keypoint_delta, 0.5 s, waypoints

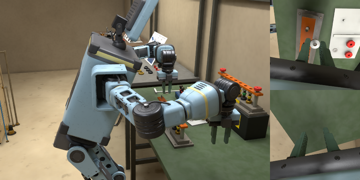R 322 550 909, 0 100 1, 100 0 7, 38. L 182 571 1479, 1 100 1, 99 -1 17, 22. Base. Camera 731, 0 36 93, 100 0 0

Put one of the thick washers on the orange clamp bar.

R500500500 L476499507475500495520499500
